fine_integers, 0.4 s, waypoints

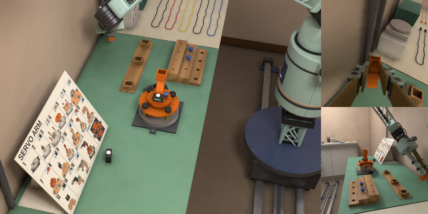R 966 111 113, 22 -72 -66, -93 -35 7, 28. Base. Camera 426 1780 1339, 12 -70 -71, -98 -20 4
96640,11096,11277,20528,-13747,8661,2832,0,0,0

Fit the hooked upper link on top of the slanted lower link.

92513,15752,13849,24621,-9474,8178,1684,0,2,1
